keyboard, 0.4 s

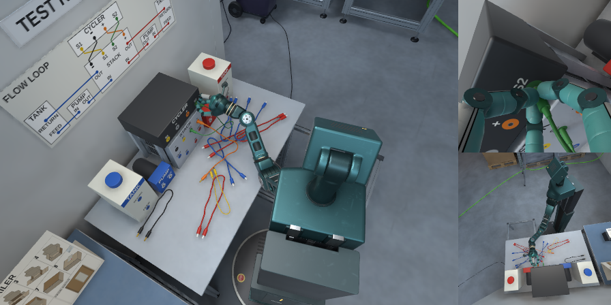R -197 964 824, -82 37 44, 32 93 -19, 3, tips 0 -4 145, 11 6 150, -11 6 150. Base. Camera 2055, -6 86 50, 100 6 0

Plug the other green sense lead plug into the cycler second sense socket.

> a6 w3 x1 thumb 0 3 -1 index 1 0 2 middle 0 1 1
